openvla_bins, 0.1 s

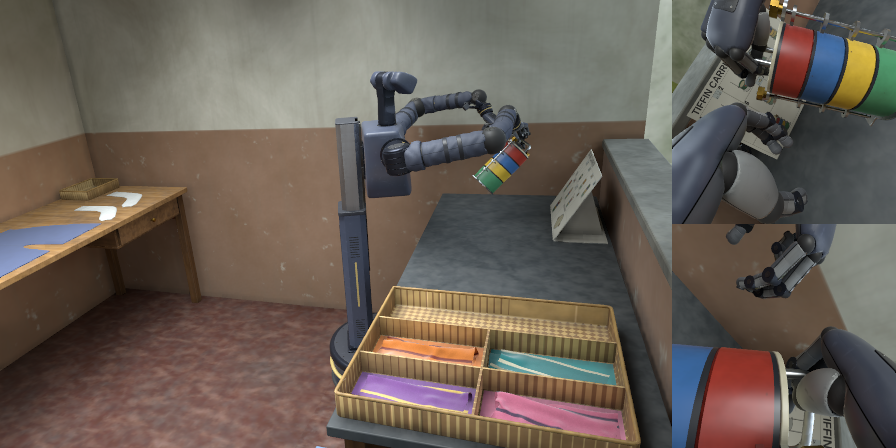R 785 -322 2268, 49 81 33, 27 -50 82, 0, tips 13 72 109, 20 36 119, 6 32 114, -10 43 56, -23 42 51. L 706 -360 2402, 8 94 34, -56 -24 79, 46, tips 15 -16 124, 23 -77 126, 6 -77 125, -10 -40 66, -22 -39 59. Base. Camera 1630, -8 -94 -34

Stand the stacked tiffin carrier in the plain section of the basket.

127 128 127 128 130 122 0 129 128 129 128 128 128 128 128 128 128 128 128 128 128 128 128 128 128 128 128 128 122 128 128 128 128 128 128 128 128 128 128 128 128 128 128 128 128 128 128
